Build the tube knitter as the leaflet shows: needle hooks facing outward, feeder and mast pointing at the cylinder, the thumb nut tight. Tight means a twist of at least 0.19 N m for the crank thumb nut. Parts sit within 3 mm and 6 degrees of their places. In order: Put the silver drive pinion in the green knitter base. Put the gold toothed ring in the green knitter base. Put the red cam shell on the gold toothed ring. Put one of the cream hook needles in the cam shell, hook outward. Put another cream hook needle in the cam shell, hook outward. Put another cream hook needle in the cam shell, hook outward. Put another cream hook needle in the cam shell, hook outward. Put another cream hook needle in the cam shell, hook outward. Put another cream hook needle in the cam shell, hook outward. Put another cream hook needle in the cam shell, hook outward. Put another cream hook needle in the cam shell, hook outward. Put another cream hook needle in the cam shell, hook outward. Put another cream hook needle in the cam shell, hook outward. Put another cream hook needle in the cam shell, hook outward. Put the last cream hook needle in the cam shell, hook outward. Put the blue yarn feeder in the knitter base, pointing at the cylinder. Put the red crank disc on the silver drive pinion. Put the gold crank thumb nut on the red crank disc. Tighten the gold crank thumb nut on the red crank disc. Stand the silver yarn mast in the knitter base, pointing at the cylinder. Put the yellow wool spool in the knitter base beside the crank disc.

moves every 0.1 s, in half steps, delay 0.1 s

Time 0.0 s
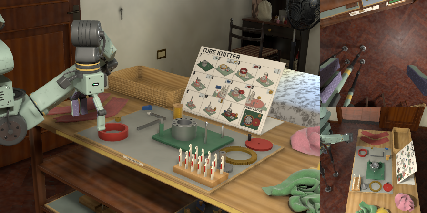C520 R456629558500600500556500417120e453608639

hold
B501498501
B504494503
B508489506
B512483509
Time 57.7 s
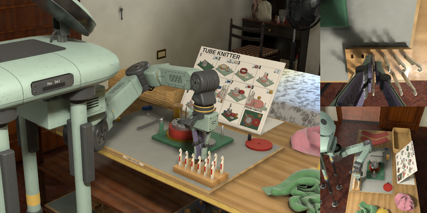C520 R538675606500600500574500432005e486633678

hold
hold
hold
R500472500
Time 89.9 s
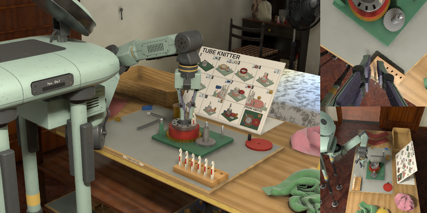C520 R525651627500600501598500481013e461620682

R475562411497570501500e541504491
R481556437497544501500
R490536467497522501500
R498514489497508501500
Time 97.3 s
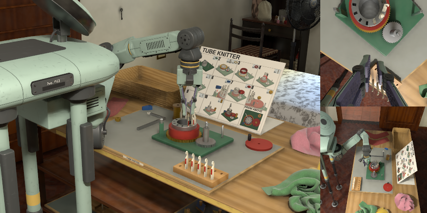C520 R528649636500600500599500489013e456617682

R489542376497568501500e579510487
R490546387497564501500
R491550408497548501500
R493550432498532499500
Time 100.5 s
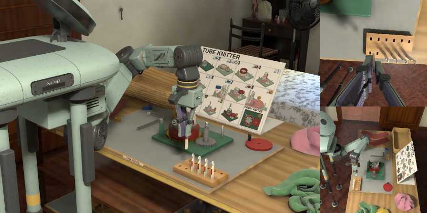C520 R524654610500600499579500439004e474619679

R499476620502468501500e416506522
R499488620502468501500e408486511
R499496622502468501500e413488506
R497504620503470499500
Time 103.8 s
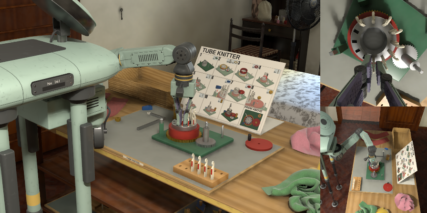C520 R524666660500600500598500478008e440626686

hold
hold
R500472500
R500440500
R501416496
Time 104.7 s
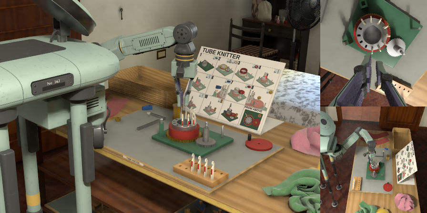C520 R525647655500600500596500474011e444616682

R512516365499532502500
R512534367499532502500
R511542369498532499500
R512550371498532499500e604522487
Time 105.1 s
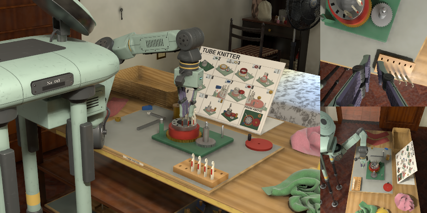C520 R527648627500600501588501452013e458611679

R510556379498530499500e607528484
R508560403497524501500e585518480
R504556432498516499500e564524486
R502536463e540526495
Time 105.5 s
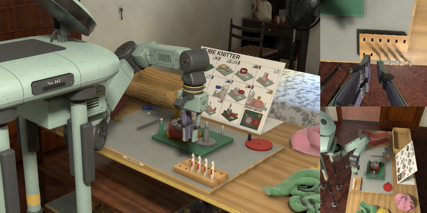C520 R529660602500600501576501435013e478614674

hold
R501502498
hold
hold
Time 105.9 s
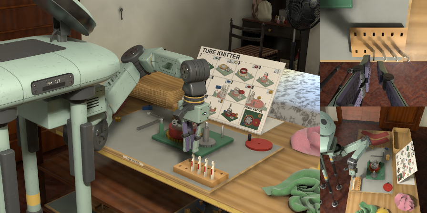C520 R529664597500600500574500432013e483617674

hold
hold
R502500501
hold
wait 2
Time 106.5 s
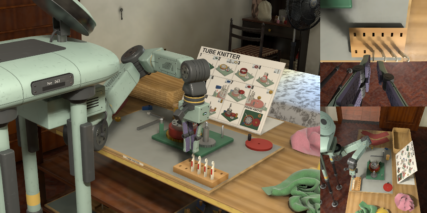C520 R529664597500600500574500433013e483617674

R500508500
R499516502
R499532502
R498544499
R498544499
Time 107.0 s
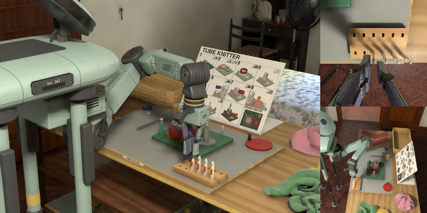C520 R529668598500600500574500433013e483619675

R500534500
R500520500
R500506500
hold
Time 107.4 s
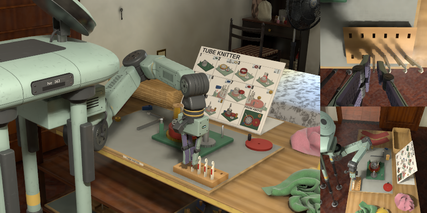C520 R529675598500600500574500433013e484621675

R500500500500500500487
R500500500
hold
hold
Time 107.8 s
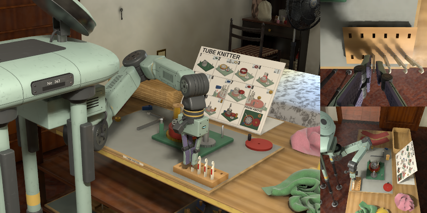C520 R529675598500600500574500433006e484622675

hold
hold
hold
hold
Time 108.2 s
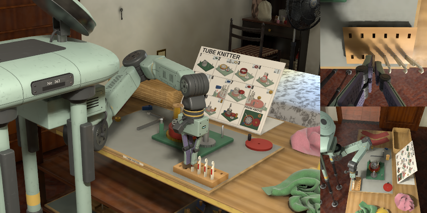C520 R529675598500600500574500433004e484622675

R500470500
R499438502
R499408510
R496400524
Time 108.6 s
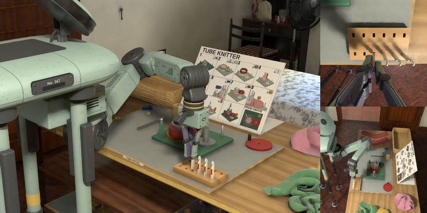C520 R529666598500600500574500432004e483619675

R491422564
R483452604
R480474626e416534543
R479486630e398514533
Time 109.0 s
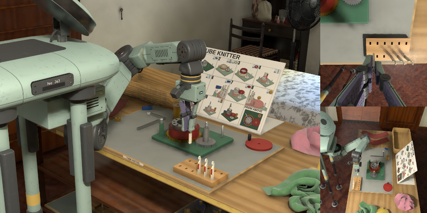C520 R527651614501600499574499432004e473618678

R478494634e389500521
R476496633e393496510
R478504634e398492501
R480512626e416500499
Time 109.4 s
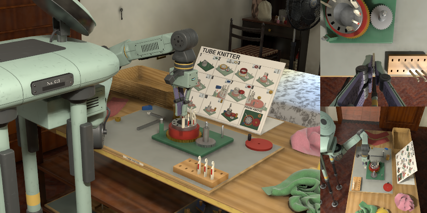C520 R522650642500600499574499432004e451621684

R482524604e444518504
R486532578e459516503
R493522544e475502498
R497508514e491496497
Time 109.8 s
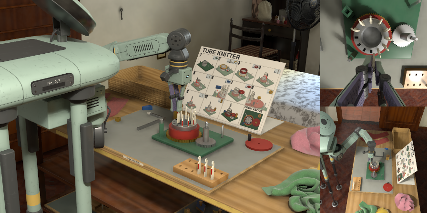C520 R519655662500600499574499433004e437623685

hold
hold
hold
R500504500502498501500
R499508497501496503500
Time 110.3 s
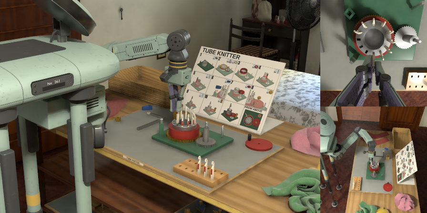C520 R519655662500600500574500433004e436622684

R499508497501496503500
R500508500
R500508500
R500508500
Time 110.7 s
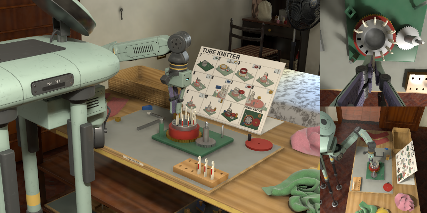C520 R519657662499600501575502434004e436622684

R500506500
hold
hold
hold
R500512500
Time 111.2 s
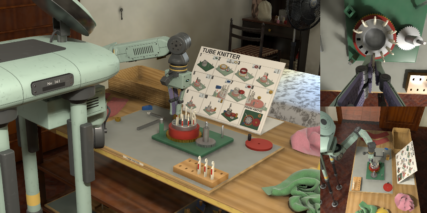C520 R519658662499600501575502434004e436623684

R500524500
R500530500
R500530500
R500522500
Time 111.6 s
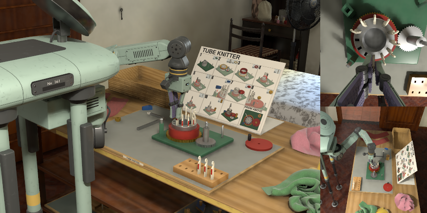C520 R519662662499600501575502434004e436625685

R500514500500500500514
R500506500500500500503
hold
hold
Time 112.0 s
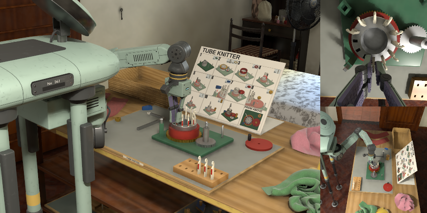C520 R519666662499600501575502434008e435626686

hold
hold
hold
hold
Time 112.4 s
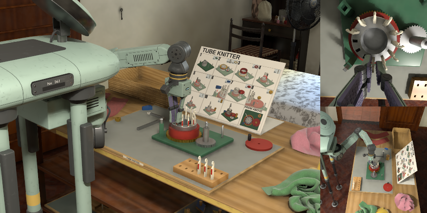C520 R519666662499600501575502434008e435626686

R500474500
R500446500
R500426500
R503422492500500500505
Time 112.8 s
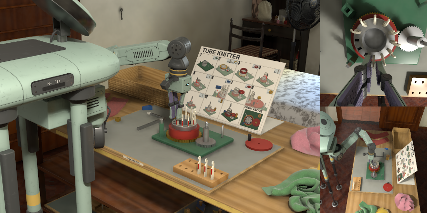C520 R519660662499600501575501434008e436624685

R512442451e525454483
R521468406
R527494384500502500500
R527508378
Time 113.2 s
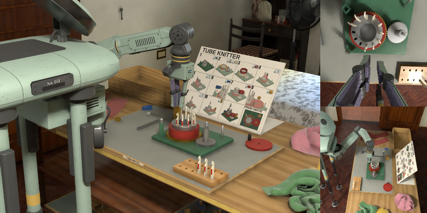C520 R521648652499600501575501434013e441615682

R527518376498502499500e577488492
R528524381e590504495
R529530379e608518492
R528532381e607514484
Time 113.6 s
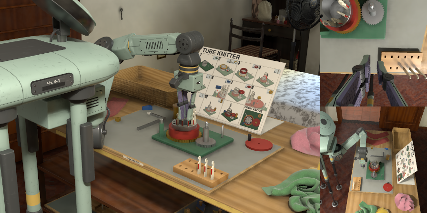C520 R527651627499600501574501433013e458611679

R527536384496502499500e608520475
R525540388e604518468
R520546410e594532473
R513544437e570534481
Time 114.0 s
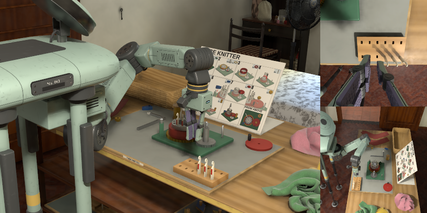C520 R532658602499600500574501433013e481614673

R507528467
R503510491
hold
hold
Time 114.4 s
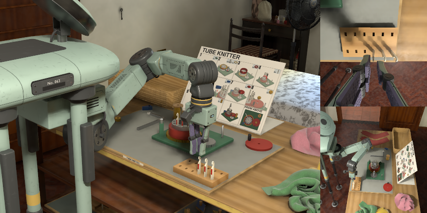C520 R534664593499600500574500433013e490618670

R499506502
R499516502
R500532500
R500544500
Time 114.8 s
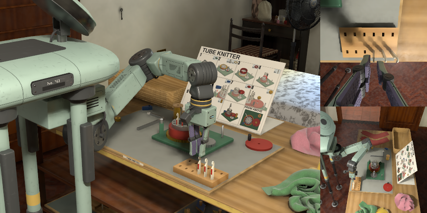C520 R534666593500600500574500433013e490619671

R500544500
R500534500
R500518500
R500506500
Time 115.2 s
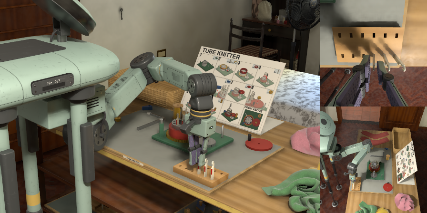C520 R534675593500600500574500433013e491623672

hold
R498500499500500500487
hold
hold
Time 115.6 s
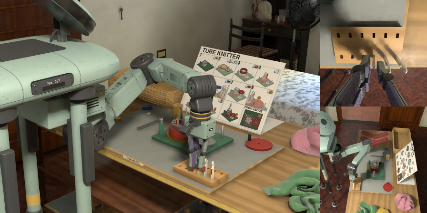C520 R534675593500600500574500433012e491623672

hold
hold
hold
hold
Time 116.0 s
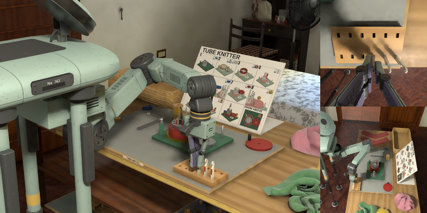C520 R534675593500600500574500433004e491623672

hold
R502470501
R501438503
R498410506
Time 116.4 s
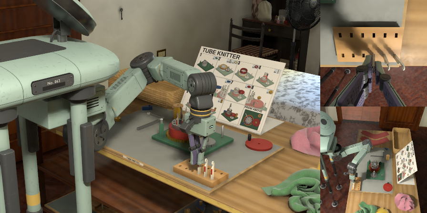C520 R534671593500600500574500433004e491622672

R495396515500502500500
R489398545502510501500
R482408578502518501500
R477422598500522500500
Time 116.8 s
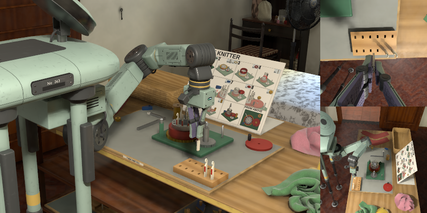C520 R532650600500600500570500429004e486616671

R473430605500522500500e423492529
R471434610502522501500e410478522
R470438612504522501500e408474515
R471448615502522501500e406474508
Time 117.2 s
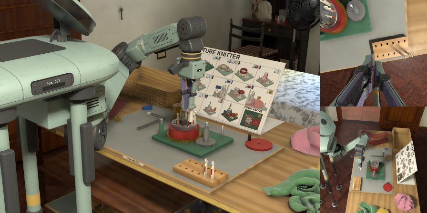C520 R527635622501600499558499419004e471615678

R471456621501524503500e397464499
R469468621502522501500e399466491
R468484624502522501500e408478492
R471516617502522501500e429508503
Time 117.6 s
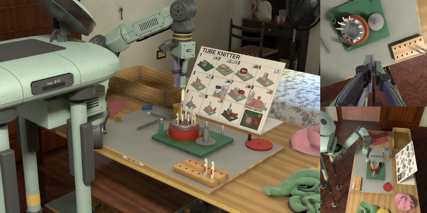C520 R521626648500600499544499410004e450609679

R475550604502522501500e445538517
R483588575502516501500e457562528
R491610539502510501500e466564526
R497610514e461534510
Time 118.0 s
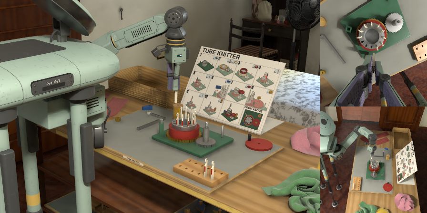C520 R516639666500600499531499405004e437616682

R499592504e467518504
R498554499e480512502
hold
hold
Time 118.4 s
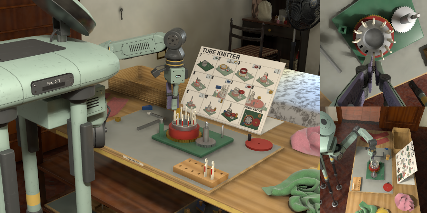C520 R516655667500600500530500405004e432622684

hold
R500502500
R500506500
R500510500
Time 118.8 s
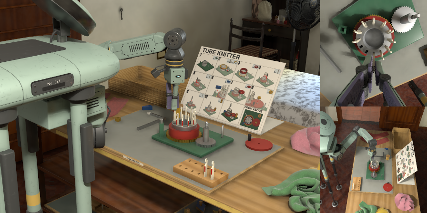C520 R516656667500600500530500405004e432622683

R500510500
R500508500
R500508500
R500508500
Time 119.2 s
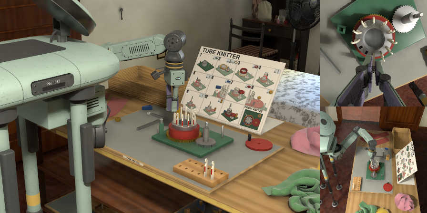C520 R516657667500600500530500405004e431623684

hold
R500502500
hold
hold
R500512500
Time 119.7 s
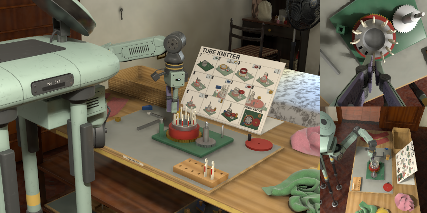C520 R516658667500600500530500405004e431623684

R500526500
R500532500
R500528500
R500522500501502498500
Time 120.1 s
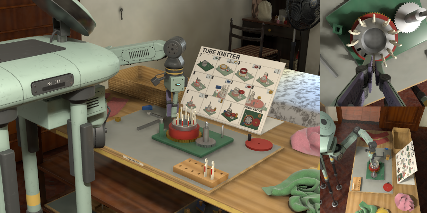C520 R516664667499600500530500405004e431626685

R500514500501502498514
R500506500500500500503
hold
R500500500
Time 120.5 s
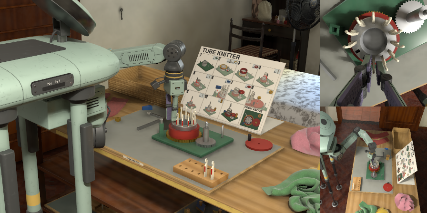C520 R516666667500600500529500404008e430628685

hold
hold
hold
hold
R500472500
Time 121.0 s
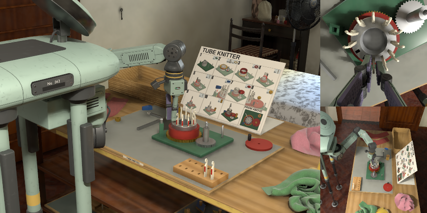C520 R516666667500600500529500404008e430628685

R500442500
R501418498500494500500
R502410494500482500505e509444480
R505404485500452500500e509422467
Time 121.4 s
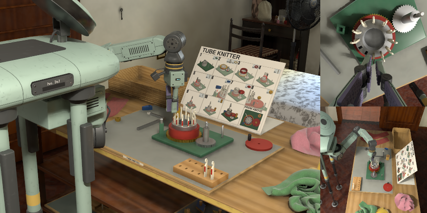C520 R516656667500600500531500405008e432623684

R510404472500422500500e509408455
R515414455500410500500e522426461
R523422440500406500500e538452475
R526436431500404500500e554476489
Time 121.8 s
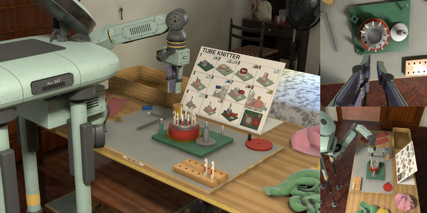C520 R518636661500600500572500431013e434606676

R526446422500406500500e558480490
R527458414498406499500e563482490
R530470411498406499500e570490492
R532482405500404500500e580498494
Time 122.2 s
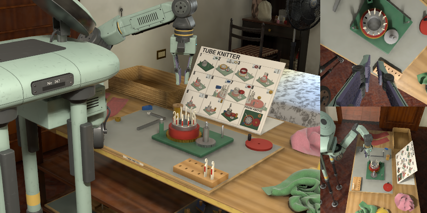C520 R523623645500600500600500493013e446600673

R535492404500402500500e584502490
R533504403498402499500e580504487
R531516409498406499500e573504485
R530528411498406499500e570504481
